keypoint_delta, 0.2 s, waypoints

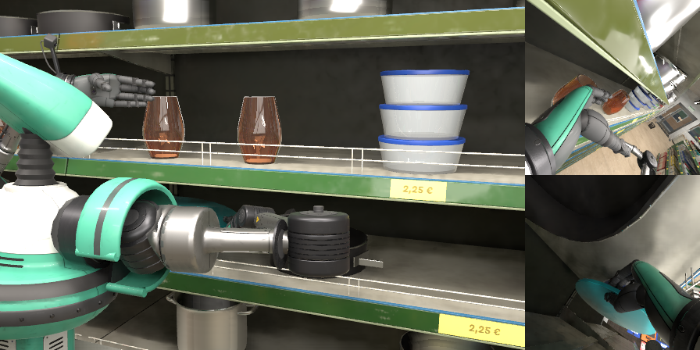R -95 336 1261, -44 -20 88, -9 98 17, 2, tips 17 39 124, 21 57 126, 5 56 125, -12 53 121, -28 52 109. L -296 -5 1155, 79 12 -60, -61 3 -79, 96, tips 15 12 123, 21 -106 124, 4 -106 125, -13 -107 122, -28 -104 102. Camera 424, 0 17 99, 100 0 0

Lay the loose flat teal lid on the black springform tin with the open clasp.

R528490460513503506514494505t504540476i497473486m500488494r500495498l500501500 L500500498501499501501499501
